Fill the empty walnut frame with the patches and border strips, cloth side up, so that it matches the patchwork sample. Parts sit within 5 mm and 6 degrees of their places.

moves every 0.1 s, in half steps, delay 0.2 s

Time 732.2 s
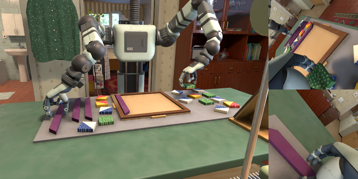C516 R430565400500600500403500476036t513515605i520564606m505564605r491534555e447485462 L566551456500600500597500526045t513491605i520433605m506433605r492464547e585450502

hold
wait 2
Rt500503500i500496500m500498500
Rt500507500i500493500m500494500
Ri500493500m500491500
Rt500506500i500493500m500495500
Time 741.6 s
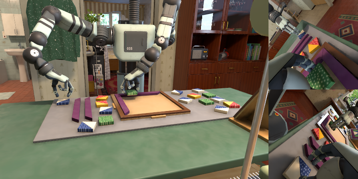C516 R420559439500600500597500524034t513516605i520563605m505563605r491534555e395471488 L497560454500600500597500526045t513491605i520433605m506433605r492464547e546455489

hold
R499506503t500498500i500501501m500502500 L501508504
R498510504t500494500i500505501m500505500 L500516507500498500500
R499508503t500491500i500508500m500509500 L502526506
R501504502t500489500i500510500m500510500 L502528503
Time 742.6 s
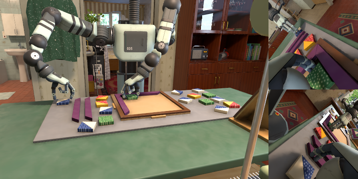C516 R419563440500600500597500524060t512503605i520575606m505575606r491534555e395473487 L497566454500600500596500527045t513491605i520433605m506433605r492464547e545460486

R502514503
R502506503
hold
hold
hold
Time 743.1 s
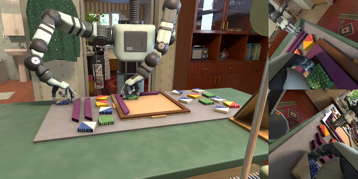C516 R419567440500600500597500524060t512503605i520576606m505575606r491534555e395475486 L497566454500600500596500527045t513491605i520433605m506433605r492464547e545459486

Rt500502500i500498500m500497500 Lt501490499i500505499m500504499
Rt500506500i500494500m500493500 Lt500499500i500501500m500501500
Rt500509500i500491500m500490500 Lt500501500i500499500m500499500
Rt500510500i500490500m500495500
Rt500503500i500496500m500495500 Lt500501500i500499500m500499500
Rt500501500i500499500m500498500 Li500499500m500499500
Rt501508499i499497499m500495498r500500499 Lt500504500i500495500m500494500
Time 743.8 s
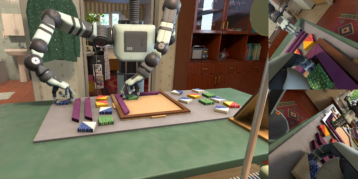C516 R419567440500600500597500524047t512508605i520568606m505568606r491534555e395475486 L497566454500600500596500527048t513493605i520432605m506432605r492464547e545459486

Rt501516498i499494499m500492498r500500497 Lt500505500i500494500m500493500r500501504
Rt501518498i499493499m500492498 Lt500503500
Rt501519497i499491499m500490498 Lr500501504
R501490502i499490499r500500498 L503498501497500509500i500499500r500501505
R501470502500498500500r500500498 L509490499493500529500
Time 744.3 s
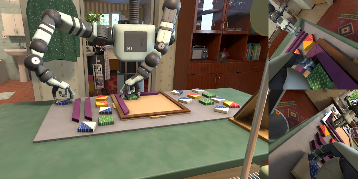C516 R419567440500600500597500524045t513509605i520567605m505567605r491534552e395475486 L497566454500600500596500527059t513497605i520426605m506425605r492465551e545459486

R507462503500500500500r500500498 L511486498490500538500m499500500r500501503
R518472505500506500500m500490498r500501498 L505490497492500534500r500500502
R528486505500514500500 L488496496494500523500r500500501
R541494506500522500500i500491499r500501498e479508522 L466498496
R550496509500528500500e477514523 L460500501
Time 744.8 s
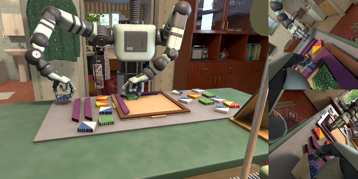C516 R423560440500600500598500520045t513509604i520567605m505567605r491535549e393471490 L496563453475597494593526526060t512497605i520425605m505424605r492466555e558466483

R554498512500530500500 L468502503
R557498509500530500500t500518498r500501498 L482502502
R558498507500528500500 Lt500499500
R556500508499528498500 L504500502
R556500511499528498500 L512496504
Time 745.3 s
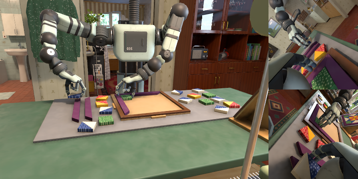C516 R436559442499600500600501494045t512509604i520567605m505567605r491536547e388474495 L489563453474596493593527526061t512499605i520425605m505424605r492466555e554467482

R556498511499528498500 L512488504499500496500t501497500
R557500509500528500500 L508478504503500486500t500499500
R554502509500528500500 L510478508505500482500
R554500509500528500500 L523490513505498482500
R557500509499530498500t502519497 L552500523505496482500
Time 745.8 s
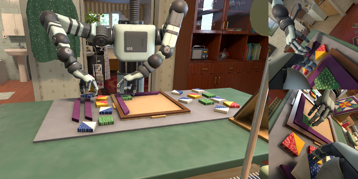C516 R451559444500600500595500468045t512509605i520566605m505566605r491536546e388475495 L492560453482598495595519526058t513496605i520425605m505424605r492466555e552460485

R559500508499530498500 L586502534505494482500
R557500509500528500500 L605500540506494484500
R557500509500528500500 L610500544506494484500
R557500509500528500500 L610502544504494488500
R556500511500528500500e542488462 L609502542503492493500
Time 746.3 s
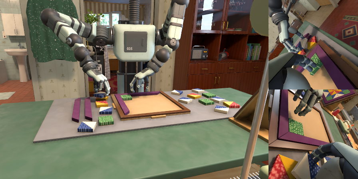C516 R465559446500600500583500444045t513509604i520566605m505566605r491536546e394473489 L514559462497600499595503532058t513496605i520425605m505424605r492466555e558451491

R556500511500528500500 L609502542501492497500
R557502509500528500500 L613504544499494498500
R559500508500528500500 L613502544500494500500
R557500509500528500500 L611502543500492500500
R556500511499528498500 L609502542500492500500
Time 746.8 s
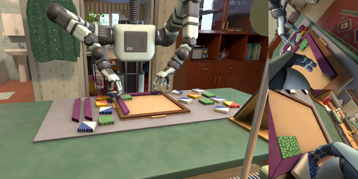C516 R480559448500600501566501425045t513509604i520566605m505566605r491536546e408468478 L543559473500600500592500538058t513496605i520425605m505424605r492466555e577447499

R556500511499528498500 L610504544502492499500
R557502512500528500500 L609502542502494499500
R557502512500530500500 L609502542502494499500
R556502511500530500500 L610502544500492500500
R554502509502530499500 L610502544500492500500
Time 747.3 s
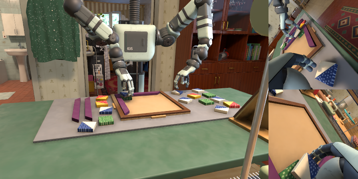C516 R494559450500600500545500411045t513509604i520566605m505566605r491536546e435462470 L572559484500600500590500544058t513496605i520425605m505424605r492466555e594447512

R547502509502526499500 L592502536500494500500
R534502508499518498500 L566502525501496497500
R518504505499510498500 L535502515
L512500507
hold
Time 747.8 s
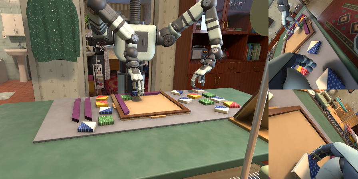C516 R505560452500600500527500404045t513509604i520566605m505566605r491536546e456461470 L593560492500600500587500549058t513496605i520425605m505424605r492466555e602449520

L498500501500498500500
hold
hold
hold
hold
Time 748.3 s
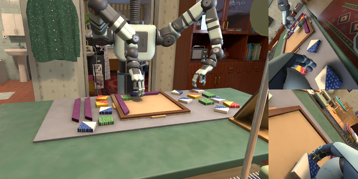C516 R505560452500600500526500404045t513509604i520566605m505566605r491536546e456461470 L594560492500600500587500549058t513496605i520425605m505424605r492466555e602449521

R493500500 L493500500
hold
hold
hold
R506510505499500503500 L497512502
R510518508499498503500 L495524503
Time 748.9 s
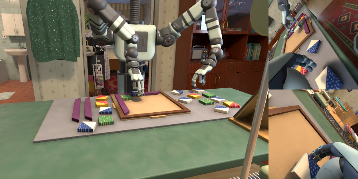C516 R504560452500600500526500404045t513509604i520566605m505566605r491536546e456461470 L593559492500600500587500549058t513496605i520425605m505424605r492466555e602449521

R507526507 L497532502
R501528504 L498532501
R497522502 L498526501
R497514499e498514494 L497516502
R498508501
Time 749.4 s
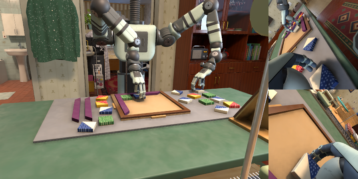C516 R506565453499600500527500404045t513509604i520566605m505566605r491536546e460465469 L593566492500600500587500549058t513496605i520425605m505424605r492466555e605454518

L498502501
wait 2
Rt502514499i499494500m500493499 Lt500499500i500502500m500502500
Rt501505500i500498500m500498500 Lt500496500i500506500m500505500
Rt500499500i500501500m500501500 Lt500492500i500509500m500508500
Lt500490500i500505500m500510500
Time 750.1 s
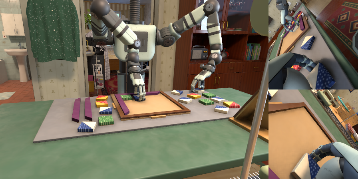C516 R506566452499600500527500404045t513509604i520567606m505567605r491536546e459466468 L593567492500600500587500549057t513496605i520426605m505425605r492466555e606455518

Rt500499500i500501500m500501500 Lt500496500i500505500m500505500
Ri500501500m500501500 Lt500501500i500501500m501500500
Rt500497500i500503500m500503500 Lt500494499i500504500m500503499r500500499
Rt500494500i500507500m500507500r500499502 Lt501486498i499506499m500506498r500500497
Rt500496500m500508500r500498505 Lt501481498i499508499m500508498
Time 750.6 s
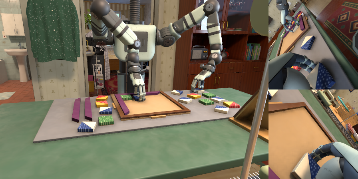C516 R506566452499600500527500404050t513506604i520569605m505568605r491536546e459466468 L593567492500600500587500549048t512493605i520432605m505432606r492466555e605455518

Rt500499500m500507500r500498506 Lt501483498
R498500501503500501500m500505500r501498505 L498498501t501482497i500510499m500509498r500500498
R499494498515500504500r500500504 L498480501r500500498
R499488496529500507500r500500503 L496464501r500500498
R498488501529500507500m500499500 L485466496
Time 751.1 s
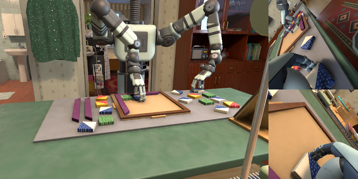C516 R506566453498600502527502404061t513503604i520575605m505577605r492533553e458466468 L593567492500600500587500549045t513490604i520433605m505433605r492466552e605454518

R498492511522500504500m500498500 L470478489500502500500t501482498r500500498
R489498522514500503500m500497500 L453488477500504500500
R479500529 L434494467500506500500e474490479
R475500527 L424498463500506500500r500499498
R477500520 L422498461500506500500
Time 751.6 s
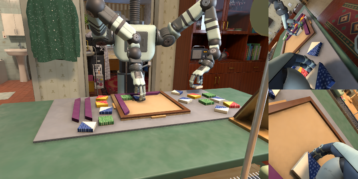C516 R505563456493597521526522406060t513503604i520575605m505576605r491534555e453463469 L586560488500600500588500548045t512491604i520433605m506433605r492466549e599448517

R486502512 L425500461500506500500
R493502505 L425500461500506500500
R499500496i499498500 L422500461t502481498r500499499
R503496491498500501500 L424500463500504500500
R502484492492500498500 L424500463498506501500
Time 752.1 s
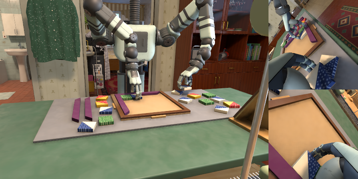C516 R501563459493598521526522406061t513503604i521576605m506576605r491534555e451463469 L566560478500600501590500543045t512491604i521433605m506433605r492465547e589448507

R496474498487498495500 L425500461498506501500
R484474494484494494500 L424500460498506501500
R468482485486488493500 L422500461500506500500
R443480469487478495500e394502504 L424502463500506500500
R418474454487470495500 L422500461500506500500
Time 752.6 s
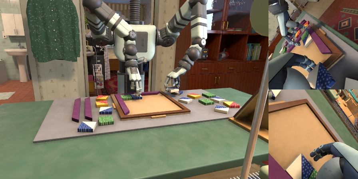C516 R500558456496599512530513405059t513503604i520575605m505575605r491534555e446459471 L546560467500600500592500538045t513490605i521433605m506433605r492464546e577450498

R407468449487466495500 L422500461500506500500
R406466450487464495500 L424500463497506499500
R410468453492462496500 L428500465498506501500
R412468449497462499500 L428500462498504501500
R413468448498462501500 L430502461500504500500
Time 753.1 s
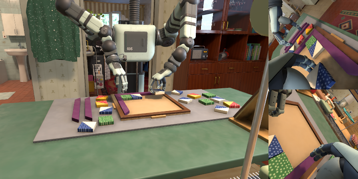C516 R479551444500600501556501417059t513503604i520575605m505575605r491534555e407464481 L526560456500600500595500533045t513490605i521433605m506433605r492464546e564453491

R412468449498464501500 L427502460500506500500
R413468450500464500500e462516533 L428502462498506501500
R417468453500464500500e479508519 L432502464498506501500
R436474463498472501500e495500506 L446502471
R460482477499482503500e503496498 L466502482500502500500
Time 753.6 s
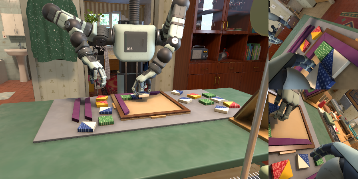C516 R456542429501600500580500440059t513503604i520575605m505575605r491534555e392469492 L506560445500600500596500528045t513490605i521433605m506433605r492464546e552459486

R483492492e505498494 L486500493
R497498499e504500495
R501502502500500500500e503498498 L502500503498500501500
hold
R502500503
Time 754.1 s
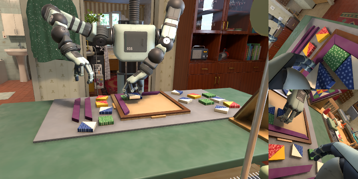C516 R449538425500600500586500450059t513503604i520575605m505575605r491534555e393469492 L500560441500600500596500526045t513490605i521433605m506433605r492464546e549461485

hold
hold
R504500502 L504502502
R505500504 L506502501
R505502504 Lt503481497i498510499m499509499
hold
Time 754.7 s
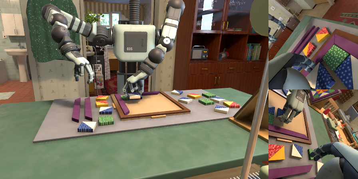C516 R449538425500600500586500450059t513503604i520575605m505575605r491534555e393468492 L500560441500600500596500526045t513490605i521433605m506433605r492464546e550461485

R502500503 L502500503
hold
L502502503t500482497i500510499m500508498
L501510504500502500500
L502518506500504500500
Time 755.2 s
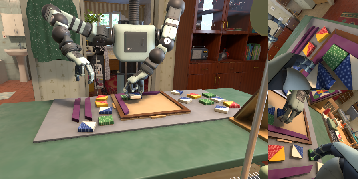C516 R449538425500600500586500450059t513503604i520575605m505575605r491534555e393468492 L500560442500600500596500526045t515490605i519433605m505433605r492464546e550461485

L502526503
L501526502
L501522502t499481497
L501514502
hold
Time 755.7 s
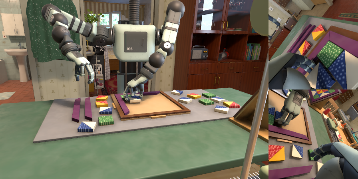C516 R449538425500600500586500450059t513503604i520575605m505575605r491534555e393468492 L500565442500600500597500525045t514491605i520433605m505433605r492464546e549465483

hold
Ri500501500 L502502503t500483498
Lt500492499i500504499m500504499
Lt501500500i500499500m500501500
Lt500501500m500499500
Li500499500
Lt499500500i500499500m500499500
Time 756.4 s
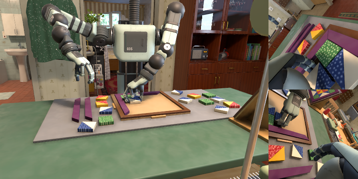C516 R449538425500600500586500450060t513503604i520575605m505575605r491534555e393468492 L500566442500600500597500525048t513492605i520432605m505432605r492464546e549465483

Lt500501500i500498500m500498500
Lt500505500i500495500m500493500r500500501
Lt500506500i500494500m500491500r500501504
Lt500503500m500492500r500503505
Lm501494500r500502506
L504496502496500512500t500499500r500501505
L508490502491500530500
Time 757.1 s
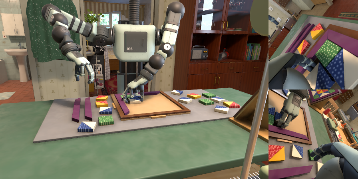C516 R449538425500600500586500450060t513503604i520575605m505575605r491534555e393468492 L501566442500600500597500525061t513497605i520425605m505423605r492467552e549465483

L509488499489500537500m500502500r500500502
L504490499491500533500m500503500
L487494499495500521500m500504500
L466498499
L460500501499500503500
